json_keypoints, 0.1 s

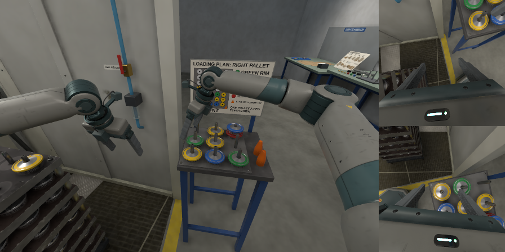R 711 -188 170, 24 24 -94, 70 -71 -1, 108. L 644 83 172, 30 -17 -94, -50 -87 0, 108. Base. Camera 143 -27 560, 82 -23 -53, -27 -96 0
{"right": {"points": [682.3, -217.3, 283.1, 665.8, -142.4, 170.6, 756.1, -233.8, 170.0]}, "left": {"points": [608.4, 103.2, 284.7, 612.2, 27.0, 172.0, 676.3, 138.2, 172.1]}, "base": [0.0, 0.0, 0.000]}

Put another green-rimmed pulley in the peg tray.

{"right": {"points": [682.7, -216.1, 283.0, 666.2, -141.7, 170.3, 756.5, -233.0, 169.9]}, "left": {"points": [608.7, 104.2, 284.3, 612.6, 27.7, 171.8, 676.7, 138.9, 171.6]}, "base": [-15.9, -30.1, -0.091]}
